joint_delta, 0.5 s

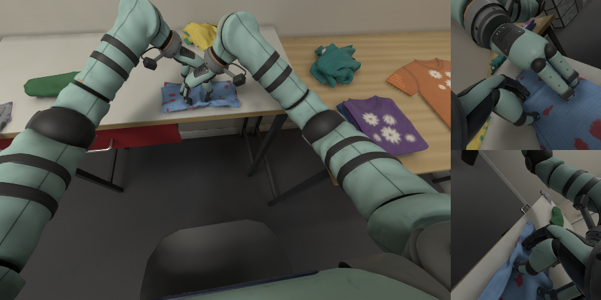R joints 70 24 -30 84 107 -103 -3, 545 8 863, 0 3 -100, 1 100 3, 35, tips 13 17 104, 18 65 105, 3 65 106. L joints 80 22 -32 59 111 -100 -20, 615 7 863, 0 -2 -100, 1 100 -2, 35, tips 12 -16 104, 18 -65 105, 3 -64 105. Torso joints 155. Base. Head -8 50. Camera 189 -11 1245, 43 -9 -90, -13 -99 3

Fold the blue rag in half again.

R496498500496496502494498t500500501i500497500m500497500 L499498500494498501495478t502481496i500513498m500507499
